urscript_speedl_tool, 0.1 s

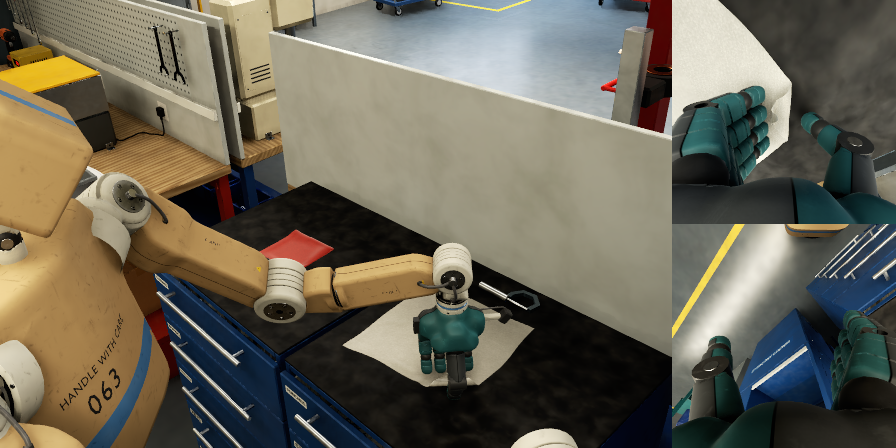R 169 822 419, 0 100 0, 7 0 100, 156, tips 0 -96 181, 43 93 184, 14 93 184, -14 93 184, -43 93 184. L 162 974 995, 0 100 1, 3 1 -100, 50, tips 0 40 180, 43 -36 184, 14 -36 184, -14 -36 184, -43 -36 184. Camera 1001, -4 52 86, 100 7 0

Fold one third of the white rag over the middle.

speedl(in_tool([0.000, 0.000, 0.000, 0.00, 0.00, 0.00]), a=5) # right
rq_move(0) # right
set_thumb([0.000, 0.000, 0.000]) # right
set_index([0.000, 0.000, 0.000]) # right
set_middle([0.000, 0.000, 0.000]) # right
set_ring([0.000, 0.000, 0.000]) # right
set_little([0.000, 0.000, 0.000]) # right
speedl(in_tool([-0.003, -0.014, -0.004, 0.00, 0.00, 0.00]), a=5) # left
rq_move(188) # left
set_thumb([0.000, -0.055, -0.010]) # left
set_index([0.000, 0.022, -0.005]) # left
set_middle([0.000, 0.022, -0.005]) # left
set_ring([0.000, 0.022, -0.005]) # left
set_little([0.000, 0.022, -0.005]) # left
